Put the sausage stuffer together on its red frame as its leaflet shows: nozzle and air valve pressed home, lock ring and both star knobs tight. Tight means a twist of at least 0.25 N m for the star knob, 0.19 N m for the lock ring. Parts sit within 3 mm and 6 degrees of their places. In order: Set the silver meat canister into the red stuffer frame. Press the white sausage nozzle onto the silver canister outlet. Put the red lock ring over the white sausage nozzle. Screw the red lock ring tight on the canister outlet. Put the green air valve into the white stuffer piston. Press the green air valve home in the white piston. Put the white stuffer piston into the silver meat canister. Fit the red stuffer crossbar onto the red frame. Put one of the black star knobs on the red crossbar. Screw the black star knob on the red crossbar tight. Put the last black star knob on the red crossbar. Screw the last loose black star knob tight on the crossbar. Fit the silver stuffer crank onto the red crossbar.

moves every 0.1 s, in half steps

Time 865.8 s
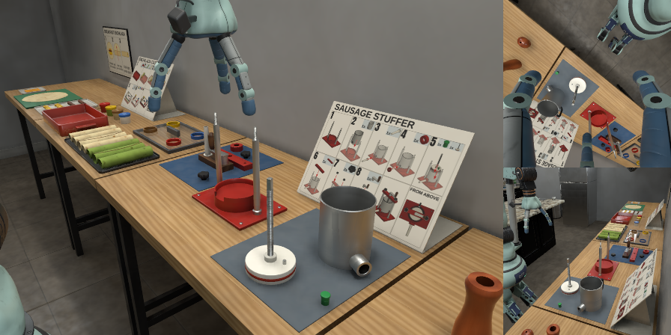C523 R481536398500600500427500568142t500418647i571541647m429541647e401479366

hold
B504502498
B513507494
B526513488
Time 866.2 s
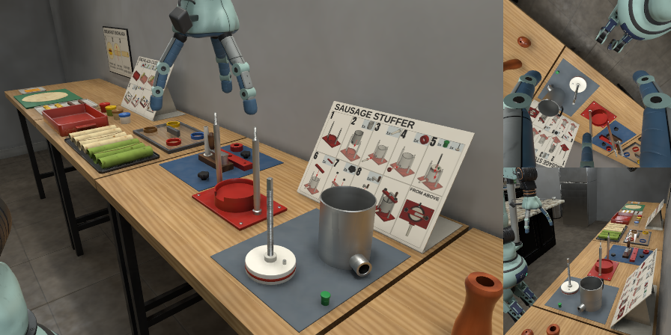C523 R483536400500600501428500569142t500418647i571541647m429541647e401479369

B538519482
B547523478
B552526476
B553527475
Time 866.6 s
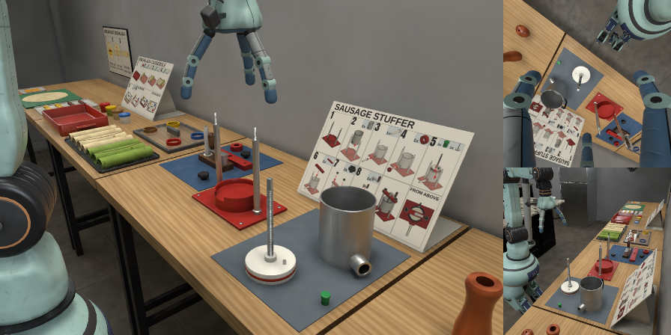C523 R492536417500600500433500574142t500418647i571541647m429541647e408479389

B551526476
B545522479
B535517484
B524512489
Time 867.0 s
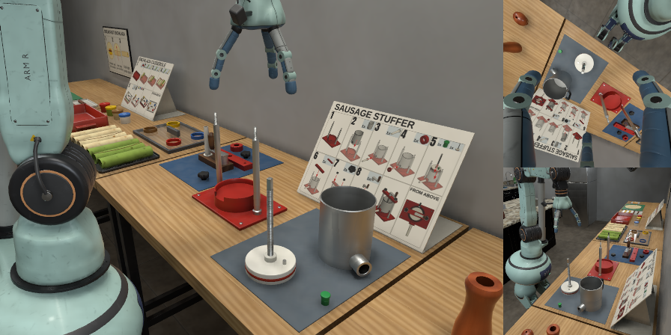C523 R502537432500600500437500578142t500418647i571541647m429541647e416479410

B511506495
hold
hold
hold
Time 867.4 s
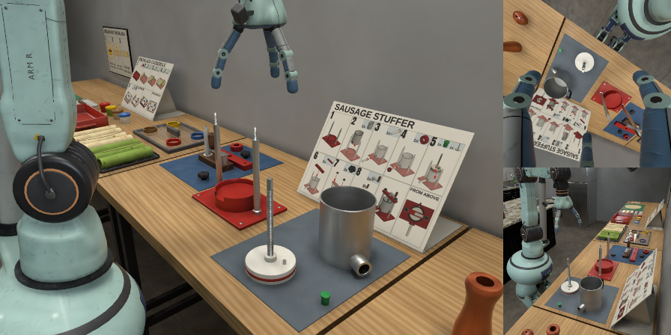C523 R502536432500600500438500578142t500418647i571541647m429541647e417479413

hold
hold
hold
hold
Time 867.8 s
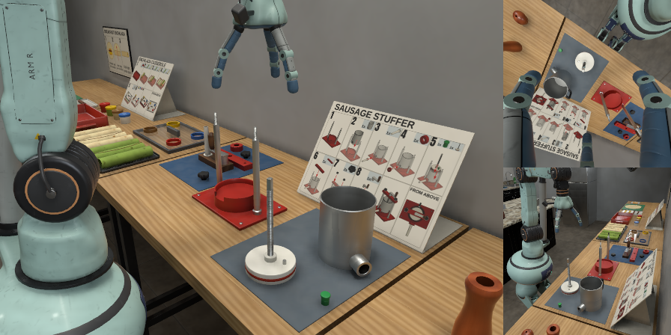C523 R502536433500600500438500578142t500418647i571541647m429541647e417479413

R508506502500502500500
R517514505500504500500
R531524507500508500500
R543532508500510500500
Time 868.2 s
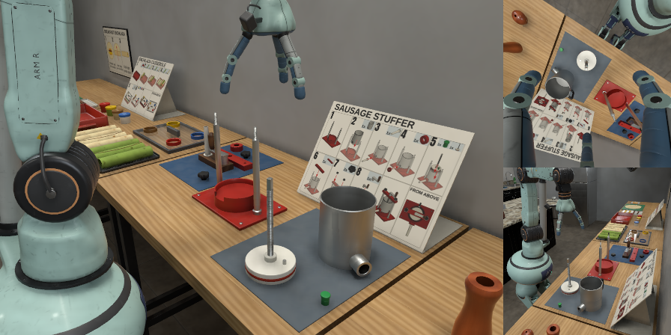C523 R507540434500600500441500581142t500418647i571541647m429541647e421479414

R559546511500514500500
R569556513500516500500
R574556517501518498500
R574552517501518498500
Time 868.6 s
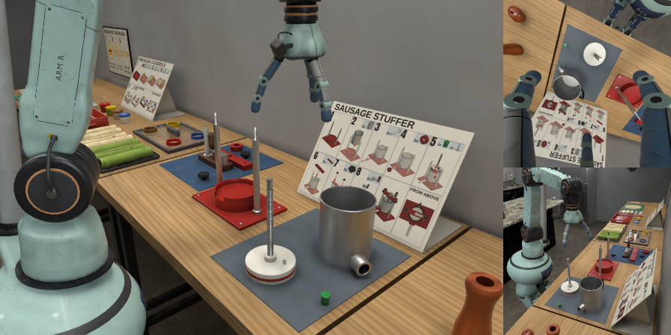C523 R522552437499600500451500587142t500418647i571541647m429541647e435482417

R572552517501518498500
R573554515501518498500
R572556517501518498500
R570558518501518498500
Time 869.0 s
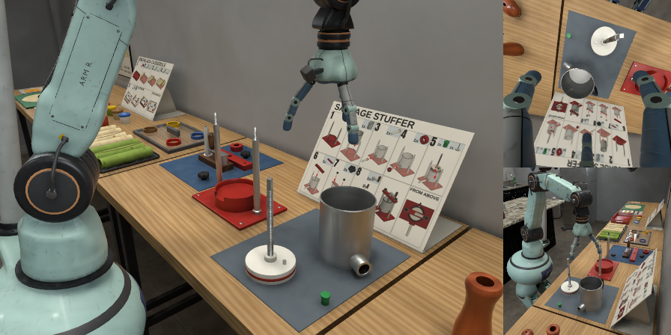C523 R537563441499600500464500593142t500418647i571541647m429541647e452488420

R565560519501516498500
R560560517501514498500
R546566513501512498500
R533570507501508498500
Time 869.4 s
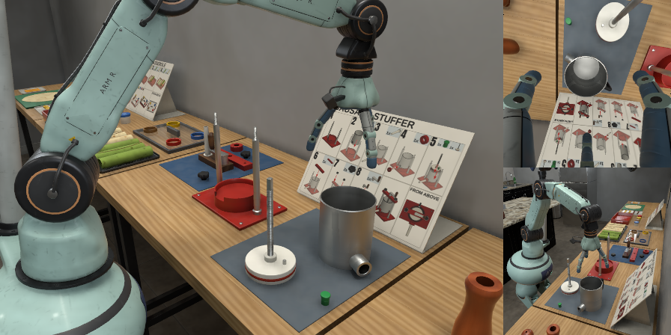C523 R549578444500600500473500596142t500418647i571541647m429541647e465496424

R516570502
R504564501500502500500
R500546500
R500526500
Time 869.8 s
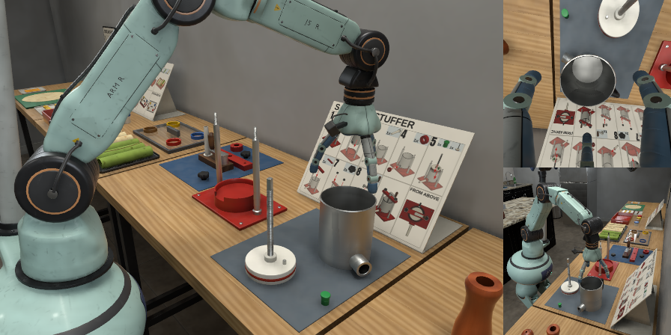C523 R550589445499600500474500597142t500418647i571541647m429541647e470500425

R498512499
hold
hold
hold
R500506500
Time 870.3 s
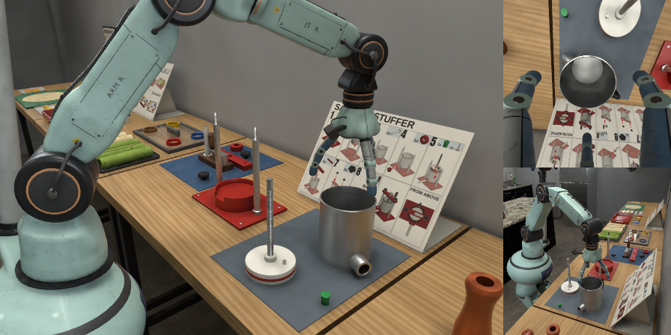C523 R550590445500600500474500597142t500418647i571541647m429541647e470500425

R499514502501498498500
R498524501
R498532499500498500500
R497542497500498500500
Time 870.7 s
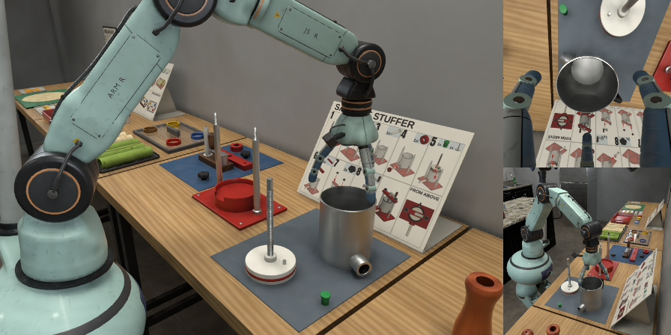C523 R549595445500600500473500596142t500418647i571541647m429541647e471501425

R497548495
R497546495500498500500
R499538498
R499526502
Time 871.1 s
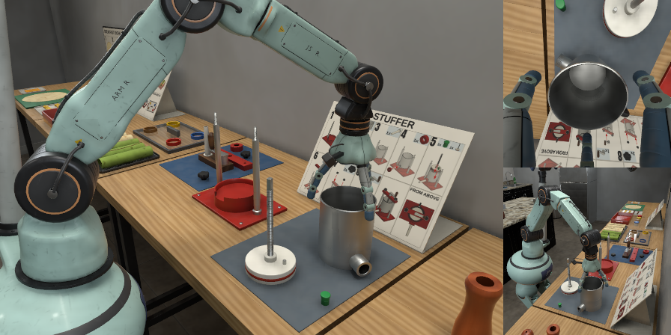C523 R549605444500600500472500596142t500418647i571541647m429541647e473503426

R499518504
R499510502
hold
hold
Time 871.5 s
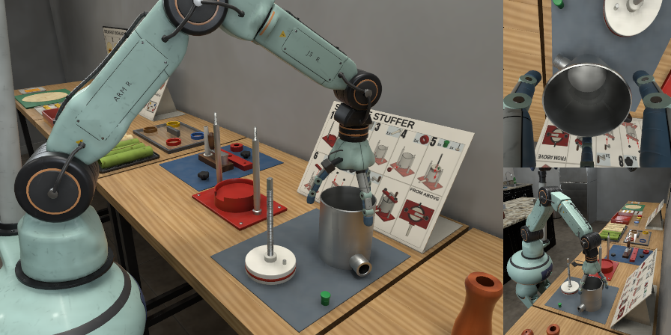C523 R549607444500600500472500596142t500418647i571541647m429541647e474504426

hold
Rt500512500i490494500m510494500
hold
Rt500511500i491495500m509495500
Rt500507499i491495499m509495499
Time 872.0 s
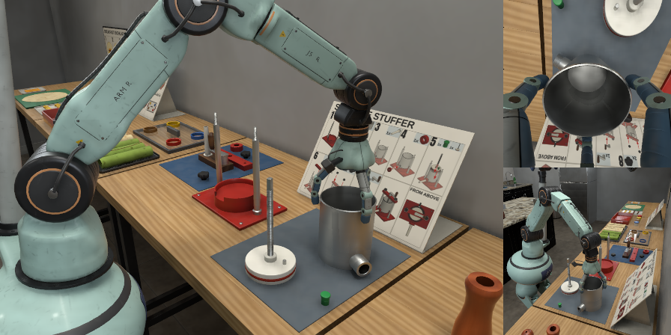C523 R549607444500600500472500596123t500431647i560535647m440535647e474504426

Rt500506500i491495500m509495500
Rt500503500i497498500m503498500
Rt500500501i493496501m506497501
Rt500514502i476486500m523487500
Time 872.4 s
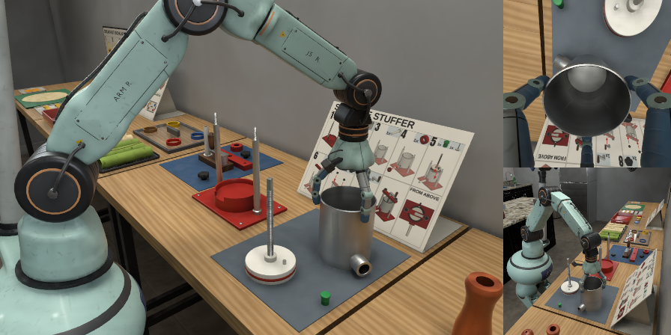C523 R549607444500600500472500596117t500432647i558533647m444532647e474504426

Rt500528501i460477495m539478495
Rt500533500i455474493m543476492
Rt500532499
hold
Ri456475492m542476492
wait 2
R500492500
R499480502
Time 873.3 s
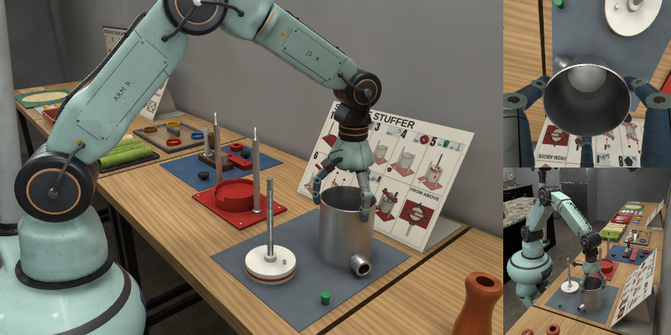C523 R549607444500600500472500596113t500434647i556533647m445531647e474504426

R498462501500502500500
R496444501500504500500
R496422501500510500500i457473492
R495408503500514500500
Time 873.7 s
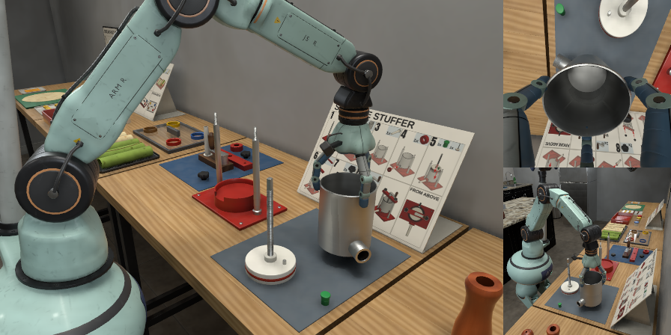C523 R548596445500600500475500597113t500434647i556532647m445531647e470500425

R495400505500520500500
R493398509500524500500
R491398508502526501500
R489398509502528501500
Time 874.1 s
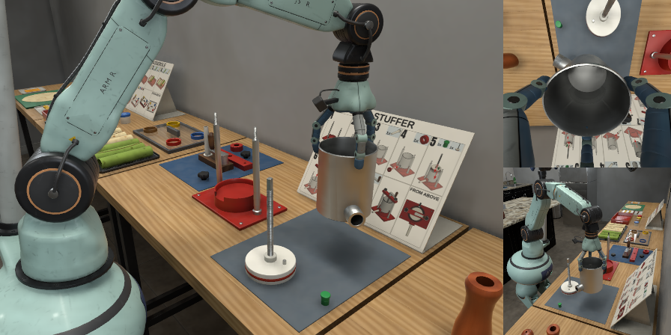C523 R547577446501600500490500599113t500434647i556532647m446531647e464495424

R481404515500528500500
R474408526500528500500
R468416532500528500500
R462420539500528500500
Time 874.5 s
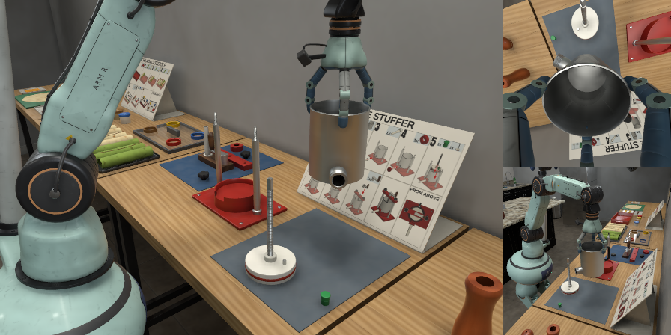C523 R543557450501600500512500599113t500434647i556532647m446531647e458492425

R455426548499528502500
R451432557501528502500
R448442558502528501500
R447454555502528501500
